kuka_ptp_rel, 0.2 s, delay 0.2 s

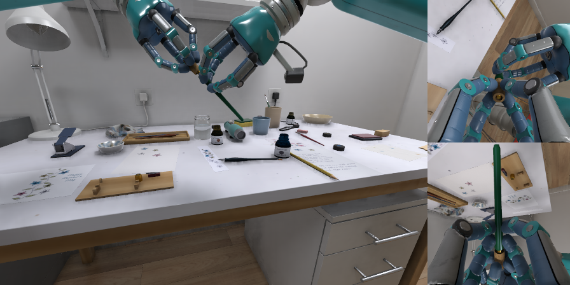R joints 76 30 -42 94 -96 70 126, 500 49 952, 12 73 -68, -62 59 52, 13, tips 0 -12 122, 12 0 123, 0 14 122, -13 0 123. L joints 83 52 -49 88 -62 77 -20, 504 90 986, -8 -69 -72, 30 -71 64, 9, tips 0 12 122, 11 0 122, 0 -11 122, -11 0 122. Torso joints 307. Base. Head 6 17. Camera 172 10 941, 95 10 -29, 11 -99 0

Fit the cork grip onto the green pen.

R: GRIP(0.6)
R: SET_index({index_x 1.0, index_y 0.0, index_z -0.9})
L: PTP_REL {A1 -0.23, A2 -0.35, A3 -0.26, A4 0.30, A5 -0.41, A6 -0.57, A7 0.21}
L: GRIP(0.0)
